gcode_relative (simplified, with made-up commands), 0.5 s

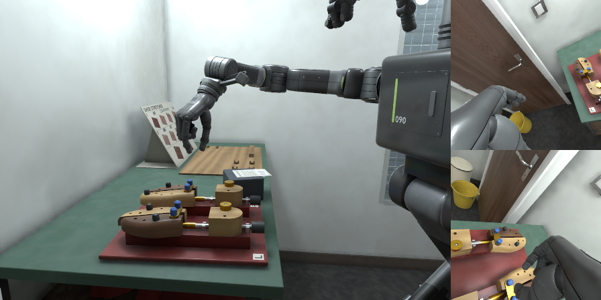R 579 -132 202, -2 1 -100, 84 54 -1, 13, tips 15 27 124, 15 67 125, 6 43 74, -10 40 66, -22 39 60. L 358 225 445, 0 0 -100, -100 -10 0, 96, tips 15 12 123, 21 -106 124, 4 -106 125, -13 -107 122, -28 -104 102. Base. Camera 617 613 361, -15 -96 -22, -99 15 0

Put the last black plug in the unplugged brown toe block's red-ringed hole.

M2
